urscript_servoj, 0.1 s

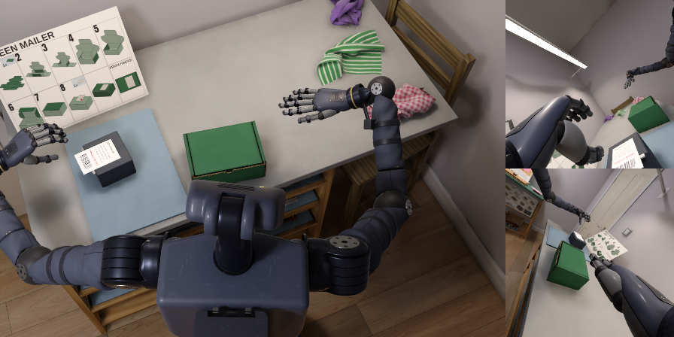R joints 48 31 -17 76 92 -95 -60, 578 -201 970, 3 33 -94, 9 94 33, 29, tips 56 104 74, 27 141 100, 5 153 102, -18 145 97, -40 123 85. L joints 13 52 26 61 130 -98 -79, 463 497 996, 42 -71 -57, -29 49 -82, 59, tips 15 -10 124, 21 -83 125, 4 -86 126, -12 -88 122, -27 -89 109. Torso joints 670. Base. Camera -381 -42 2307, 52 1 -86, 2 -100 0
servoj([0.8351, 0.5391, -0.2902, 1.3333, 1.6034, -1.6588, -1.0543]) # right
rq_move(179) # right
set_thumb([0.056, 0.104, 0.074]) # right
set_index([0.027, 0.141, 0.100]) # right
set_middle([0.005, 0.153, 0.102]) # right
set_ring([-0.018, 0.145, 0.097]) # right
set_little([-0.040, 0.123, 0.085]) # right
servoj([0.2295, 0.9008, 0.4602, 1.0625, 2.2708, -1.7078, -1.3823]) # left
rq_move(98) # left
set_thumb([0.015, -0.010, 0.124]) # left
set_index([0.021, -0.083, 0.125]) # left
set_middle([0.004, -0.086, 0.126]) # left
set_ring([-0.012, -0.088, 0.122]) # left
set_little([-0.027, -0.089, 0.109]) # left
set_torso([0.670])
set_base([0.000, 0.000, 0.0000])

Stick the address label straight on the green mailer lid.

rq_move(180) # right
set_index([0.026, 0.144, 0.097]) # right
set_middle([0.004, 0.153, 0.102]) # right
set_ring([-0.017, 0.144, 0.098]) # right
servoj([0.2500, 0.8574, 0.4188, 0.9042, 2.2884, -1.7725, -1.5287]) # left
rq_move(152) # left
set_thumb([0.015, -0.021, 0.124]) # left
set_index([0.021, -0.074, 0.125]) # left
set_middle([0.004, -0.075, 0.125]) # left
set_ring([-0.012, -0.076, 0.122]) # left
set_little([-0.027, -0.077, 0.109]) # left
set_base([0.000, 0.000, -0.0002])
